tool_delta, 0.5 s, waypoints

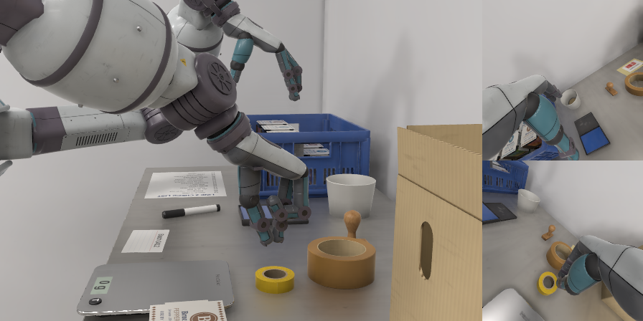R 48 268 767, 3 100 1, 94 -3 34, 0, tips 22 47 153, 25 66 156, 8 54 93. L 43 84 1131, 0 100 0, -100 0 -9, 119, tips 21 13 152, 30 -130 154, 6 -130 154. Camera 361, 0 20 98, 100 1 0

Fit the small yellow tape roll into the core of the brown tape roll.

R510506523500500500500t501517494i503483493m500500496 L500500500
